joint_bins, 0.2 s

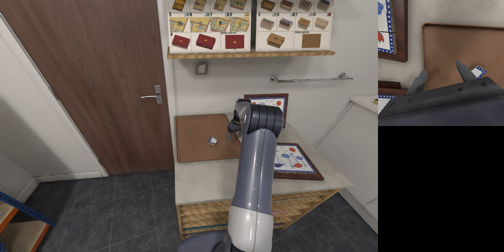R joints 19 54 53 -1 73 141, 616 -195 896, -1 -1 -100, -34 94 0, 74. Torso joints 455. Base. Camera 27 145 1492, 77 -7 -63, -10 -100 0

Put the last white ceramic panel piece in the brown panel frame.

113 128 130 127 124 116 171 128 128 128 128
